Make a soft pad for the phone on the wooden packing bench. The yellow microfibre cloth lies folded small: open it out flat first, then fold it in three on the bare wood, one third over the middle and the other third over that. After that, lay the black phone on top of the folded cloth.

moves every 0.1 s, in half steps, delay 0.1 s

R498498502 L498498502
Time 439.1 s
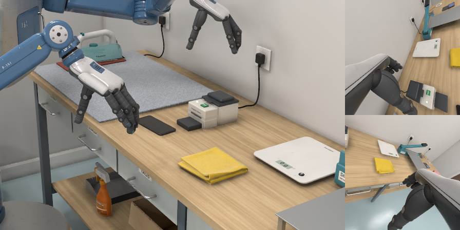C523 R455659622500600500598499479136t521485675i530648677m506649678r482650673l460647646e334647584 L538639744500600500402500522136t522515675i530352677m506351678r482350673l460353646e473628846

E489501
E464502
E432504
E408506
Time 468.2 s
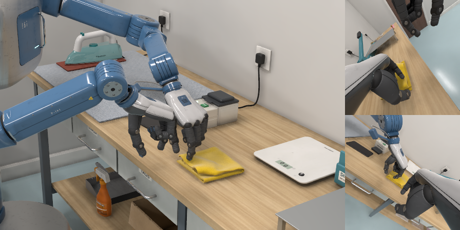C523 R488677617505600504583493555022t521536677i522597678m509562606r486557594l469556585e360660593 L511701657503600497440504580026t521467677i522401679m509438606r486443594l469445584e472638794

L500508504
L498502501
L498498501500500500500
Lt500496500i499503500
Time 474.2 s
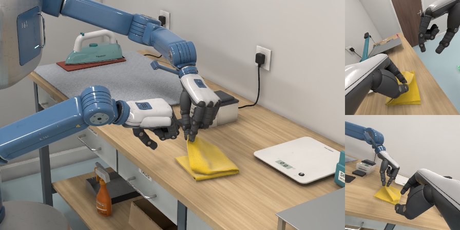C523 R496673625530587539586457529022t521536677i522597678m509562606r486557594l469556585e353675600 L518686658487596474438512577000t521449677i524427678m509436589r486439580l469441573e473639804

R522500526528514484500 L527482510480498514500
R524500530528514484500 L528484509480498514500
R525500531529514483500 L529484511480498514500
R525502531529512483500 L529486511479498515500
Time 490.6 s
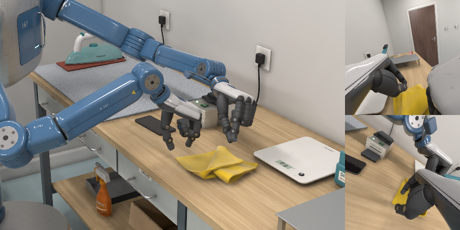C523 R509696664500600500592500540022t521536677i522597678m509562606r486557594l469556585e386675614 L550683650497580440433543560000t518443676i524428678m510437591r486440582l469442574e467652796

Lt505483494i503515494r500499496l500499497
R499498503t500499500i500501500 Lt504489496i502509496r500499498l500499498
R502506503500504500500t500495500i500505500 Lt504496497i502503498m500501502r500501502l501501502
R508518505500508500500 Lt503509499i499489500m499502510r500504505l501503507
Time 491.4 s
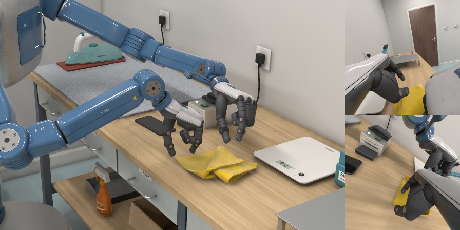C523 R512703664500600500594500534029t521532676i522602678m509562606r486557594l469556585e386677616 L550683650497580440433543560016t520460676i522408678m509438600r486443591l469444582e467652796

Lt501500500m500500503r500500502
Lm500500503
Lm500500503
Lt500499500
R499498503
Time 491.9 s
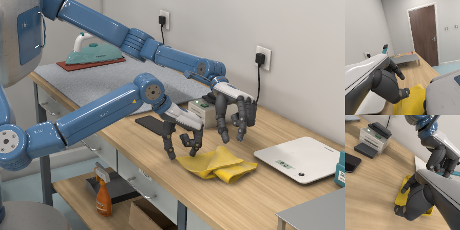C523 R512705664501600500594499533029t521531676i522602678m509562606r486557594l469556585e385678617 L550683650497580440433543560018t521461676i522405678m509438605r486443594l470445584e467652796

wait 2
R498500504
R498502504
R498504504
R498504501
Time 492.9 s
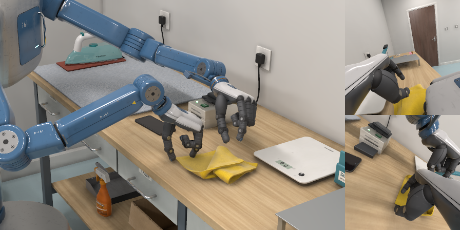C523 R512706664501600500594499533028t521533677i522601678m509562606r486557594l469556585e385679617 L549683651497580440433543560017t521460676i522405678m509438605r486443594l470445584e467652796

R505504504t500504500
R504504502t500504500i500496500
R504504502i500496500
R504504502t500504500
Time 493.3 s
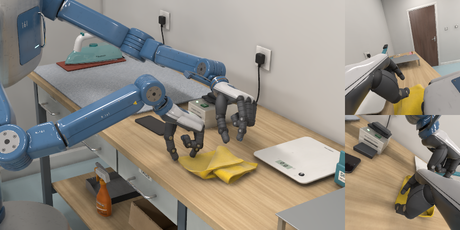C523 R513706665501600500594499534020t521538677i521597678m509562605r486557594l469556585e386679617 L550683650497580440433543560017t521460676i522405678m509438605r486443594l470445584e467652796

R504504502t500504500i500497500
R504504502t500504500i500497501
R504504502t500504500
R504504502t500504500i500497500
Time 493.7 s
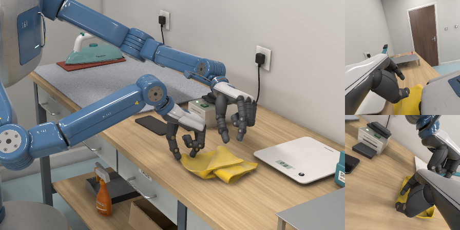C523 R514706665501600500594499533013t522543677i522592678m509562605r486557594l469556585e387679618 L549683650497580440433543560017t521460676i522405678m509438605r486443594l470445584e467652796

R505504504t500504500i500496500
R505504504t500504500i500496500
R503502505t500504500
R502502503t499504500i500497501
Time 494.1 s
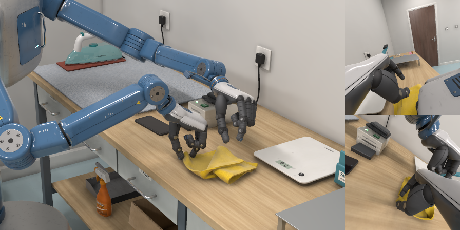C523 R515706665501600500594499533005t522548677i522586678m509562605r486557594l469556585e388679619 L550683650497580440433543560017t521460676i522405678m509438605r486443594l470445584e467652796

R502504503t499504500i500497501
R505504504t500504500i501496500
R505504504t500505500i500495500
R505504504t500505500i500495500 L497498502
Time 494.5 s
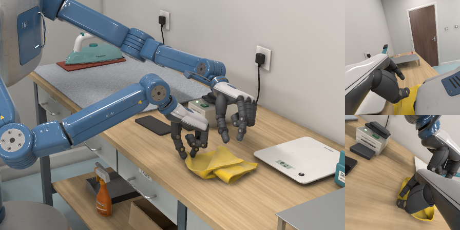C523 R516706666501600500594499533000t521552677i523581678m509562605r486557594l469556585e389679619 L549683650497580440433543560017t521460676i522405678m509438605r486443594l470445584e467652796

Rt500506499i500496500
R499504503500500500500t501502499i501495500
Ri501494500
Rt502514496i502490496m500500499r500500498l501500499
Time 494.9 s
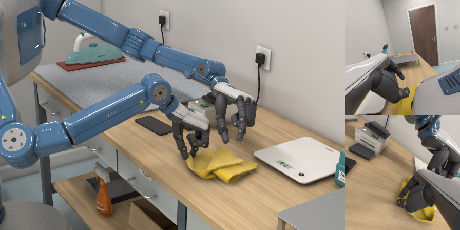C523 R517706666501600500594499533000t520551678i523576679m509562605r486557594l469556585e390678620 L549683650497580440433543560017t521460676i522405678m509438605r486443594l470445584e467652796

Rt503527492i503480492m500500495r500500496l501500496
Rt505537486i506470486r500500496
Rm500500495r500500496l501501496
Rm500500496r500500496l501501496
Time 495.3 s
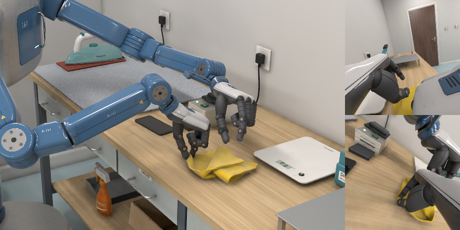C523 R517706666501600501594498533000t520554677i523576679m509562601r486557590l470556581e390678620 L549683650497580440433543560017t521460676i522405678m509438605r486443594l470445584e467652796

R495502503500500500500m500500496r500500496 L495496503503500501500t500505500i499495500
R489496504502498496500m500500496r500501496l500501497 L494492506509500499500t500508500i499491500
R481488507504496491500m500500496r500501496l500501497 L490490511518498499500t500508500
R471478510507496484500m500500496r499501496l500501497 L485490518526496496500i500495500
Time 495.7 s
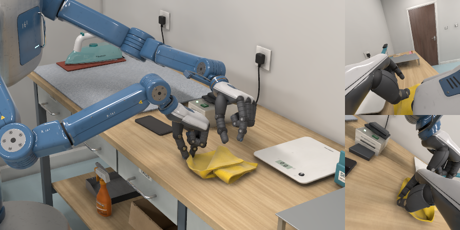C523 R517705667502600501594497534000t520554677i523576679m509562596r486557585l470557577e389679619 L549683651497581442433541561024t521464676i521400678m509438606r486443594l470445584e467651796

R462474515508496479500m500500496r499501497l500501497 L481494523531496498500
R451482519508494479500m500501497r499501497 L480500526536496498500
R443490522508494479500m500501497r500502498l500501498 L481506523537498499500
R440494524510494478500m500502498 L479512524538498498500e510452473
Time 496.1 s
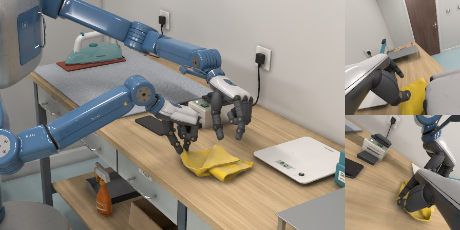C523 R511701669515599506592484536000t520554677i523576679m509563591r486558581l469559573e377683616 L547684655500591459431530566031t521469676i521396678m509438606r486443594l470445584e470644797

R440496524511494480500m500501499r500502499 L479516527538496498500
R440498524511492480500 L478516529538496498500
R444498524509494481500 L481514527534498499500
R453500518507496484500 L484512521528498500500
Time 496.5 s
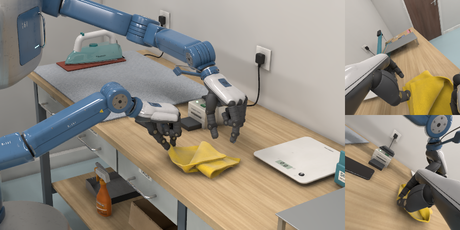C523 R500700674530595513586467538000t520555677i523577679m509564589r486560579l469559572e360687613 L543688662502599483430513570031t521469676i522395678m509438606r486443594l470445584e472636795

R469498514506496490500 L489508516521498499500
hold
hold
hold
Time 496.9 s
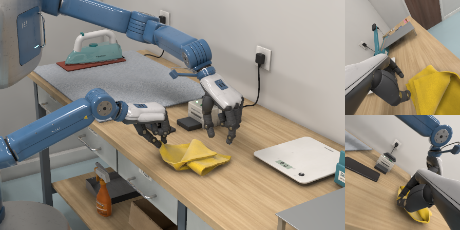C523 R493700677537591517582459539000t520555677i523577679m509564589r486561579l469559572e350689612 L541690665503600497429504570031t521469676i522395678m509438606r486443594l470445584e472633791

hold
hold
hold
hold
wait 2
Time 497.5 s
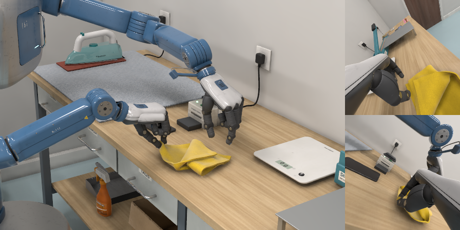C523 R493700677537591518582459539000t520555677i523577679m509564589r486561579l469559572e350688611 L541690665502600498429503570031t521469676i522395678m509438606r486443594l470445584e472633791

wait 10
L505508504
L510520506501500502500
L520536507505500504500
L524542505506500506500
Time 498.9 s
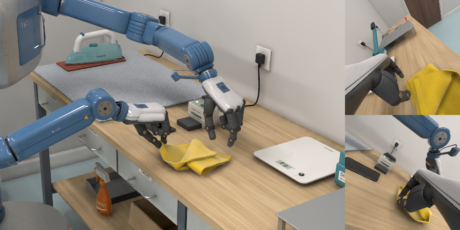C523 R493700677537591518582459539000t520555677i523577679m509564589r486561579l469559572e350689611 L542693666501600498429502570031t521469676i522395678m509438606r486443594l470445584e472634790

L518542503
L508534502
L498526501
L493522500e494506482
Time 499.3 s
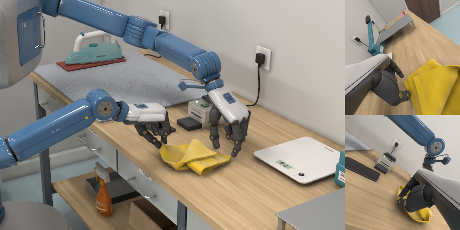C523 R493700677537591518582459539000t520555677i523577679m509564589r486561579l469559572e350689611 L546702666498600501429498570031t521469676i522395678m509438606r486443594l470445584e470636784

L491516496500500500500e495498480
L490504494e498490480
L490498494i500501500e498490485
L494494497t501499500e499488487
